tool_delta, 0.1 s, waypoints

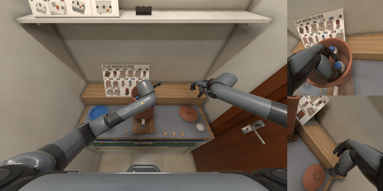R 375 509 459, 10 99 5, -27 -2 96, 52, tips 17 12 124, 27 81 125, 6 81 124, -13 41 66. L 33 539 437, 33 94 1, 49 -16 -85, 16, tips 17 -23 124, 26 -69 125, 6 -44 75, -13 -40 66. Base. Head 0 50. Camera 876, 0 77 64, 100 0 0

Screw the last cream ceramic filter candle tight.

R500500500500500500501t500500500i500500500m500500500r500500500 L500501501501500497499t500499500i500500500m500500500r500500500 B500500500 E501500
